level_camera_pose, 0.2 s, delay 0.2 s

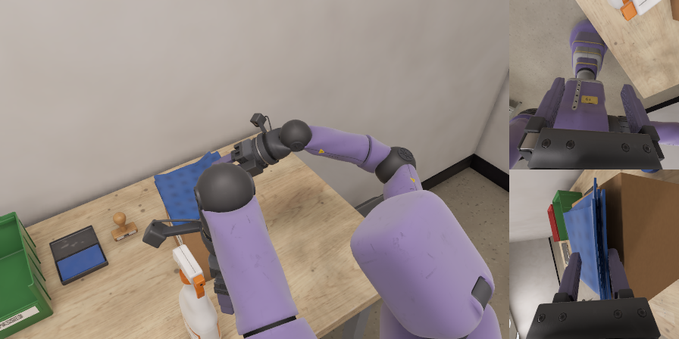R -89 607 671, -85 52 5, 51 82 26, 32. L -45 509 329, 0 100 0, 23 0 97, 68. Camera 844, -2 67 74, 100 3 0
R478652418415552505551582526032 L489627332500600500523500597068

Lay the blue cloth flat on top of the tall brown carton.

R482650417415552505551582527032
